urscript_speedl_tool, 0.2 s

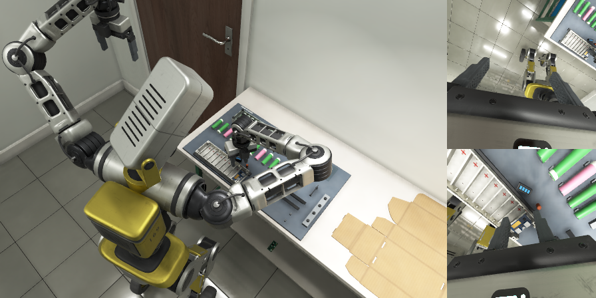R 78 1011 691, 0 100 0, 94 0 33, 42. L -324 628 854, 0 100 0, 90 0 -44, 110. Base. Camera 1076, 1 80 60, 100 -2 0

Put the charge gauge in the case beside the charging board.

speedl(in_tool([0.078, 0.027, -0.001, 0.00, 0.00, 1.22]), a=5) # right
rq_move(157) # right
speedl(in_tool([0.000, 0.000, 0.000, 0.00, 0.00, 0.00]), a=5) # left
rq_move(0) # left
set_base([0.000, 0.000, 0.00])
